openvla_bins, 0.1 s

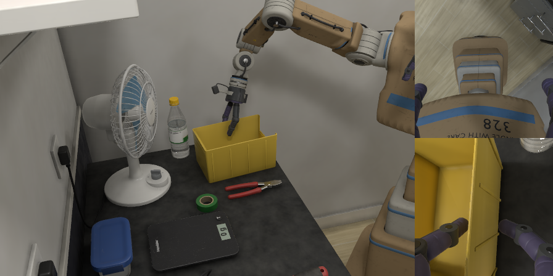R 67 -25 1456, -22 97 8, -28 -15 95, 33, tips 0 -25 146, 0 24 147. L 544 -135 1010, 8 86 51, -84 -22 50, 126, tips 0 75 146, 0 -74 147. Camera 1565, -8 -86 -51

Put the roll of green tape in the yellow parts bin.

128 128 128 128 128 128 66 128 128 128 128 128 128 128 128 128 128 128 128 255 128 128 128 128 128 128
